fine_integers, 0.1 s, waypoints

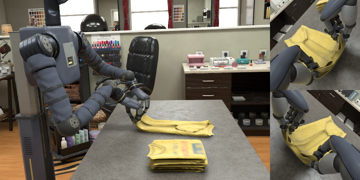R 403 76 61, 3 14 -99, 95 30 7, 1, tips 14 40 125, 18 55 127, 4 57 125, -13 49 121, -28 51 109. L 418 193 59, -1 -14 -99, -84 53 -7, 0, tips 13 -41 124, 21 -51 126, 4 -54 124, -13 -47 122, -27 -49 109. Base. Camera 661 -1316 543, -17 96 -23, 99 17 -4
40297,7617,6085,-18121,-24882,-1960,147,1354,3986,12497,1784,5540,12653,397,5726,12501,-1251,4878,12123,-2766,5141,10941,41766,19298,5916,14734,-26890,1793,0,1280,-4116,12397,2087,-5136,12595,450,-5425,12401,-1270,-4711,12193,-2707,-4901,10875,0,0,0

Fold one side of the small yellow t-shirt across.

41603,7183,8726,-18350,-25186,-2071,0,1852,6773,11246,1923,3774,11955,466,5151,12243,-1231,4827,12178,-2779,5164,10897,43071,19009,8571,14898,-27205,2117,0,1847,-6620,11282,1888,-3431,11887,477,-4939,12178,-1251,-4672,12134,-2787,-4987,10873,-10,0,-9
